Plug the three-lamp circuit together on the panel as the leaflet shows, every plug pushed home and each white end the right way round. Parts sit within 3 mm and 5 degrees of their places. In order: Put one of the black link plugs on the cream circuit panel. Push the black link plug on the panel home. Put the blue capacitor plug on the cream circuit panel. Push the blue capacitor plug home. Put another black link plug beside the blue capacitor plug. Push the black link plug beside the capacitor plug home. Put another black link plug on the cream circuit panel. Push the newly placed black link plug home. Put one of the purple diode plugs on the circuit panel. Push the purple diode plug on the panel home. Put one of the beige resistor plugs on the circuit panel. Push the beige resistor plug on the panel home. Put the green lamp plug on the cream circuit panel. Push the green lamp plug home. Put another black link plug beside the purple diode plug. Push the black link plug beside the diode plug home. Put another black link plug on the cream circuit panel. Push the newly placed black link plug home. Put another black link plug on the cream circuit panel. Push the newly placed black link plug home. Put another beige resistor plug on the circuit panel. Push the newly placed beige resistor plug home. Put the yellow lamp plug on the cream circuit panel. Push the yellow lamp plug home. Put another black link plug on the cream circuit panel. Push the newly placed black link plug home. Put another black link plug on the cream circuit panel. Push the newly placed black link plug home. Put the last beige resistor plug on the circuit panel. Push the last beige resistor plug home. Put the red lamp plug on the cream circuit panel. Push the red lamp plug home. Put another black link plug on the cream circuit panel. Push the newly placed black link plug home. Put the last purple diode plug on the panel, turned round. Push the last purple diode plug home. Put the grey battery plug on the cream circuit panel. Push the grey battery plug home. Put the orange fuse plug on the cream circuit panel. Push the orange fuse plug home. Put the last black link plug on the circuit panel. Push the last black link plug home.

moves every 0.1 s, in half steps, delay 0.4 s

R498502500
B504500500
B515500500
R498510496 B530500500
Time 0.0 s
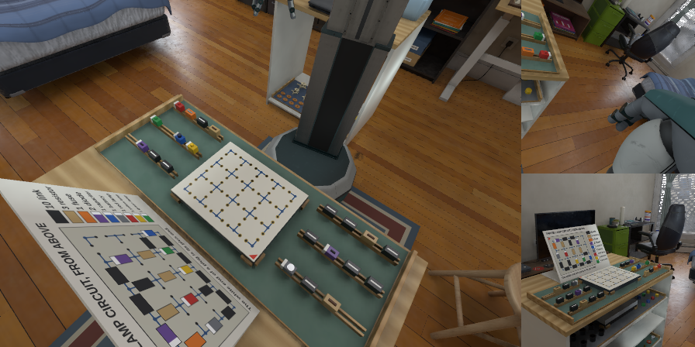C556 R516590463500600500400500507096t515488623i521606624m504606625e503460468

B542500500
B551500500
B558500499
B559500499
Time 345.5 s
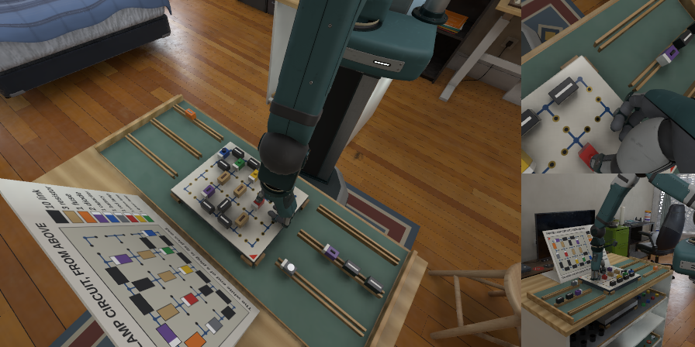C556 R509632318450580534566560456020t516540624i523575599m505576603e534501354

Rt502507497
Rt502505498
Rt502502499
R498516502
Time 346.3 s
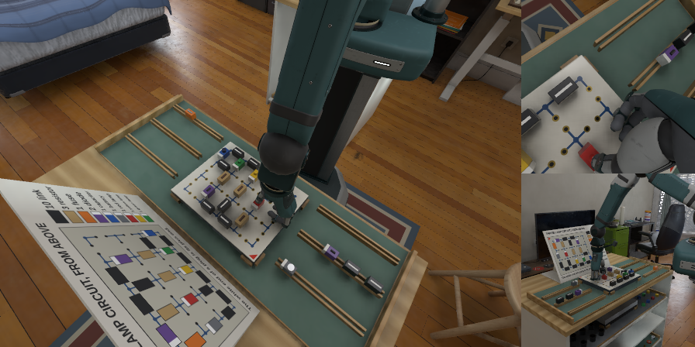C556 R509633318450580534566560456021t514539624i523575599m505576603e534501354

Rt502510497
Rt503512496
Rt503512496
Rt503512496
R500516502500500500500
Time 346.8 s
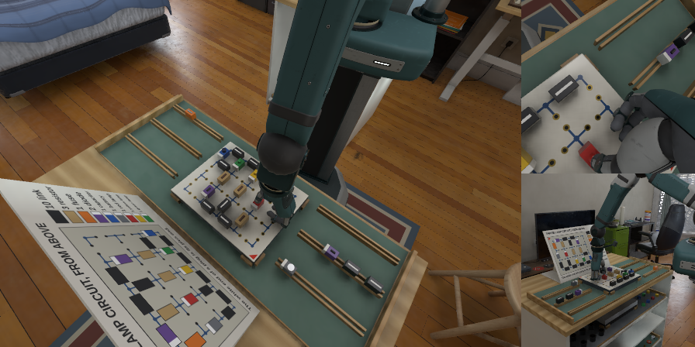C556 R508633318450580534566560456019t515541623i523575599m505576603e534501354

R500512502
R500510502t502510497
R498506500t502509497
R498504498t502507498
R495506493t501504499
R493506491t501500500
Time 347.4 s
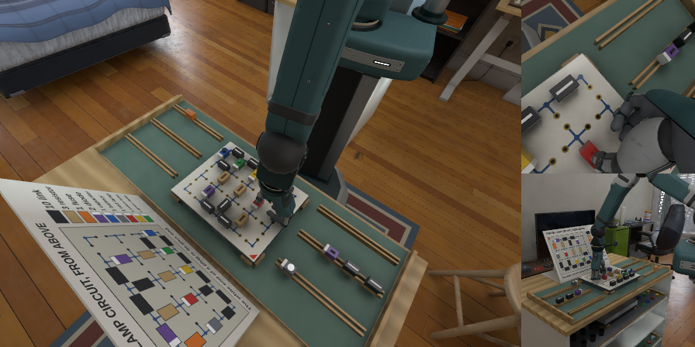C556 R508632319450580534566560456017t515543623i523575599m505576603e534501355

R493510491t499494501
R493512495t499493502
R498514496t499494502
R500514498
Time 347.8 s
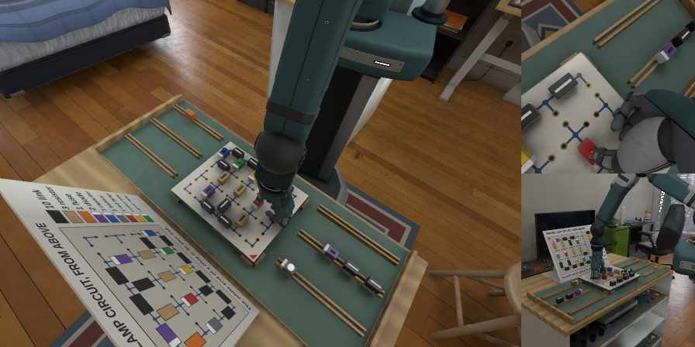C556 R507632317450580534566560456013t517547622i523575599m505576603e533501355

R500516500
R498516502
R500516500
R502516500
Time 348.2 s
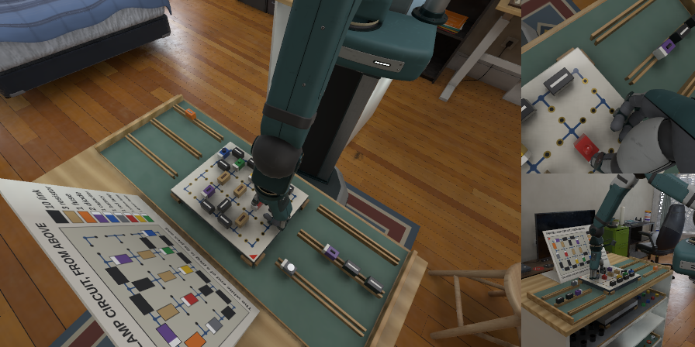C556 R507633317450580534566560456021t515540624i523575599m505576603e533502354

R502516498t500501499
Rt500503499
Rt500505498
Rt500508498
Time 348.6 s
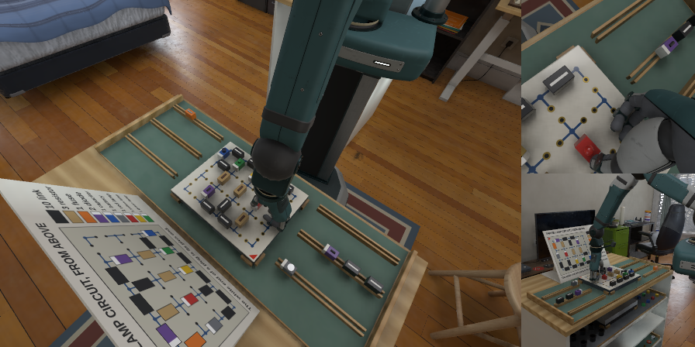C556 R507634317450580534566560456022t515538625i523575599m505576603e533503353

Rt500510497
Rt500512496
Rt499513496
R500514500t499514496
Rt499514495
R500516498t499513496
R500518498t500511496
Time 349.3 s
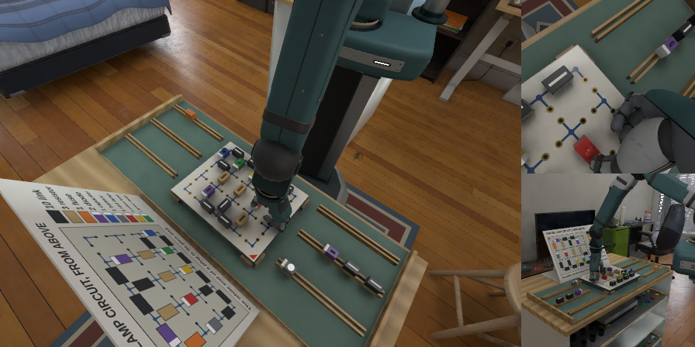C556 R507634317450580534566560455022t515539624i523575599m505576603e533503353

Rt501510497
Rt501509497
R500518500t502509497
Rt502508497
hold
R500514500
R500510502
R500500502t501509498
R500486500t501508498
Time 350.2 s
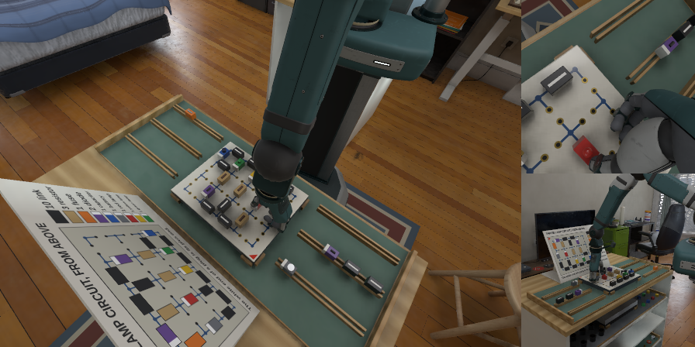C556 R507635316450580534566560456023t516537625i523575599m505576603e533504353

R500476500t500505498
R498470500t497502499
R498474500t496502499
R500480500t496501499
R500490500
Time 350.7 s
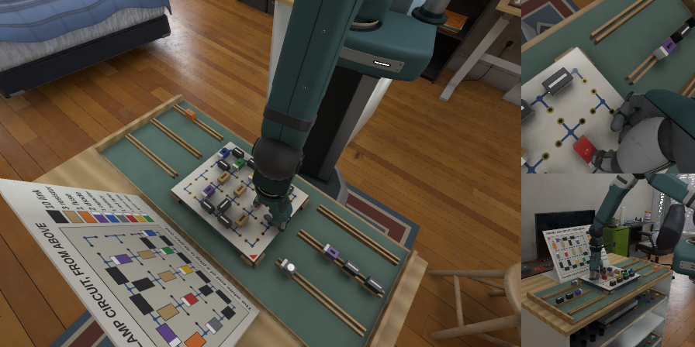C556 R507630316450580534566560456015t517546622i523575599m505576603e534500355

R500498500
hold
hold
hold
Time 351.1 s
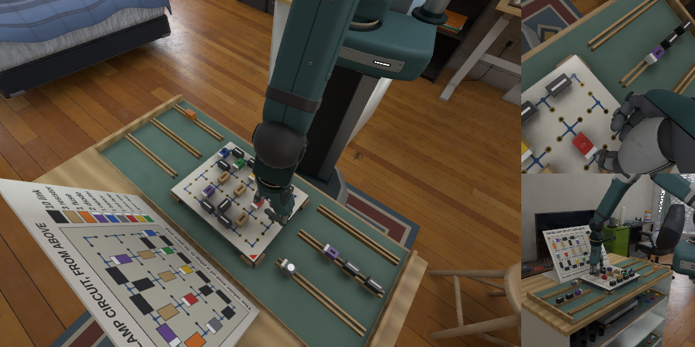C556 R507624316450580533566560456013t512547621i523575599m505576603e535496358

Rt526509497i499494500m500496501
Rt544521487
R502508498500502500500t548534472
R506508497500504500500t529540462
R507508495500506500500t510530470
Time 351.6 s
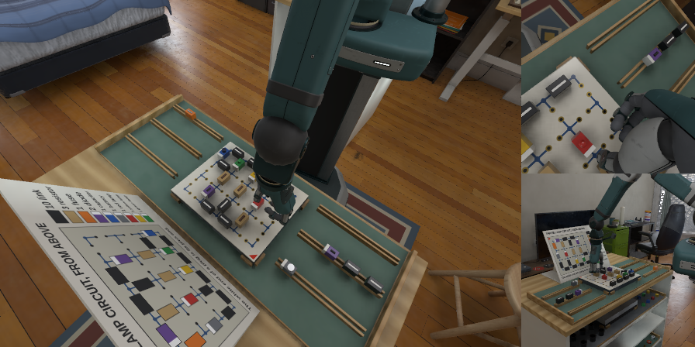C556 R507624316450580534566560456011t518548621i523574599m505575604e535496358

R509508493500510500500t502514484
R513508490500512500500t496506495
R517508490500514500500
R521508487500520500500
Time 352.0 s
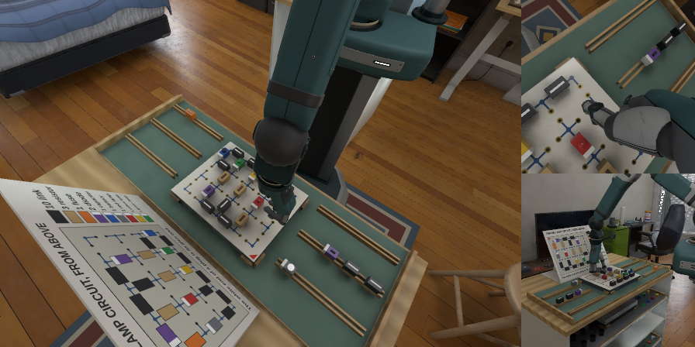C556 R508624316451580535565560454000t568590585i522569599m505572604e535496357

R524508485500522500500
R526510483500526500500
R530510480500528500500
R531508478500530500500
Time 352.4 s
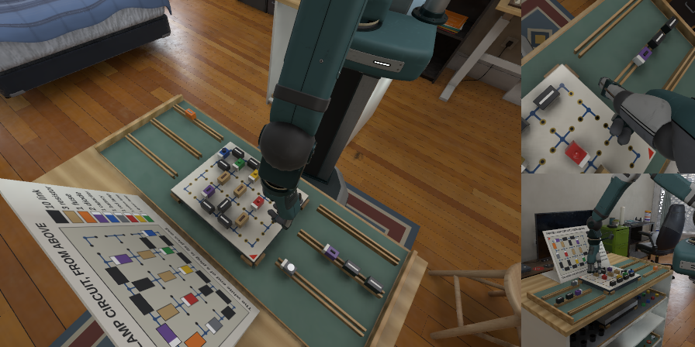C556 R512624314455580541559561446000t565595580i522569599m505572604e537497356

R533508478500532500500
R535508477498532500500
R533508478498532500500
R533508478500532500500
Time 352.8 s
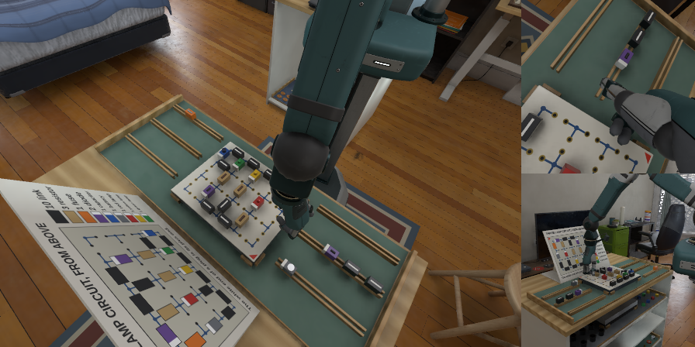C556 R518624309465579550546561435000t564595580i522569599m505572604e540498354

R533508478500532500500
R533506478500532500500
R533506478500532500500
R533506478500532500500
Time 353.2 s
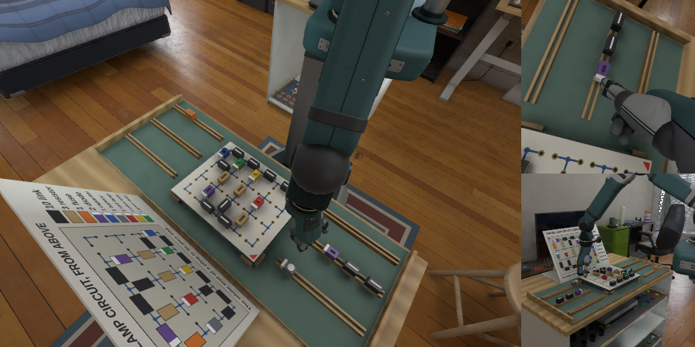C556 R526624305476580556531560427000t564595580i522569599m505572604e543500352

R536508479500532500500
R534508480500532500500
R534508480500532500500
R534508480498532500500
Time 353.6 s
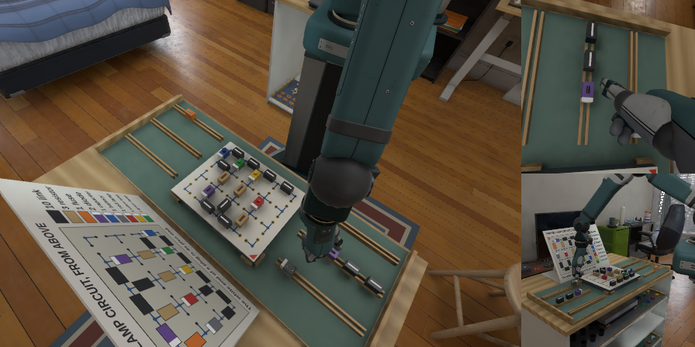C556 R534623300491580560512561421000t564595580i522569599m505572604e547501350

R536508479498532500500
R536508479500532500500
R532508482500532500500
R530508484500532500500
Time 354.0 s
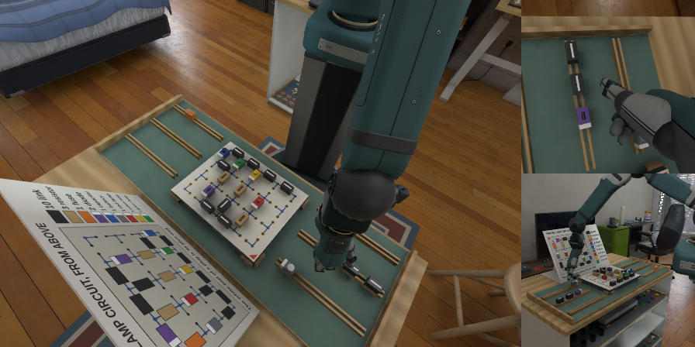C556 R542624296506579561492561421000t564595580i522569599m505572604e550502348

R530508484500530500500
R528508484500526500500
R525508487500522500500
R521510489500520500500
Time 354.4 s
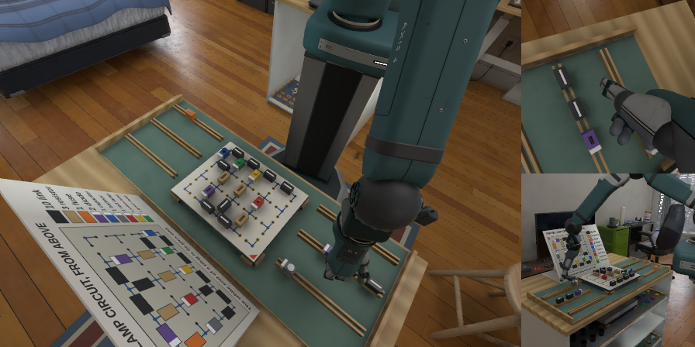C556 R550624291521580557473561425000t564595580i522569599m505572604e553504347

R517512490498518500500
R513518490498512500500
R511524493500510500500
R508530497500508500500
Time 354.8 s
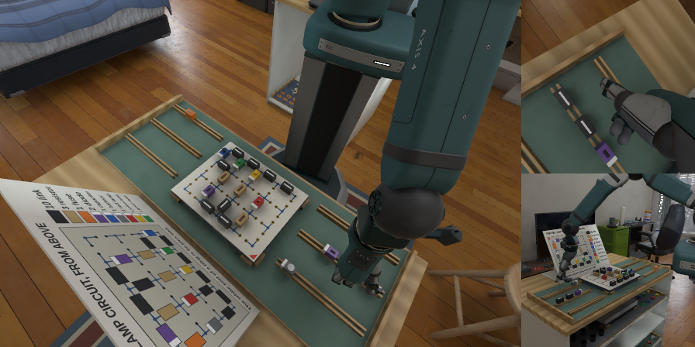C556 R556624288531579552459561432000t564595580i522569599m505572604e556505346

R504532500500504500500
R502524500500502500500
R502518500
hold
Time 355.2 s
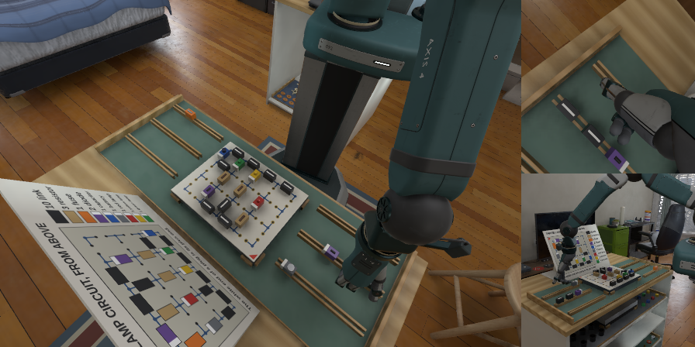C556 R560626286536580548452560436000t564595580i522569599m505572604e557507344

hold
hold
Rt504492505
Rt502493503
